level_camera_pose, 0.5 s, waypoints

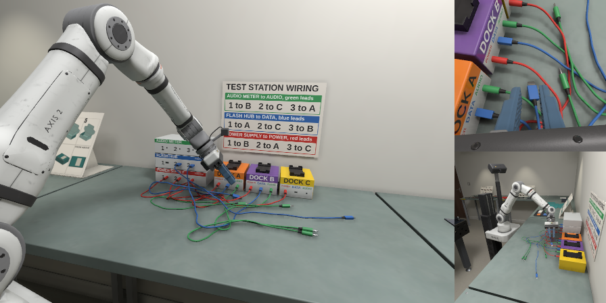R 23 253 769, 64 77 1, 2 0 -100, 21. Base. Camera 324, 1 20 98, 100 -4 0
R506563442564577501502500400021 B500500500

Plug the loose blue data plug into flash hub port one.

R508570442546588510508507401024
